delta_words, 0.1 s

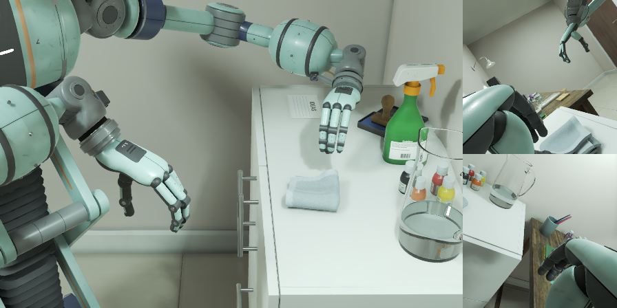R -119 627 853, 9 100 -3, 94 -9 -33, 76, tips 15 2 124, 21 92 126, 4 92 125, -12 93 121. L 195 687 1164, -17 83 -54, 23 56 79, 19, tips 15 -30 124, 21 -63 125, 4 -64 125, -12 -63 122. Camera 765, 0 52 85, 100 0 0

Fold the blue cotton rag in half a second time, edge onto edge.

R right 0t500500500i500500500m500500500r500500500 L left 2 near 6 tipaway 5 tipright 1 open 1t500500500i500500500r500500500
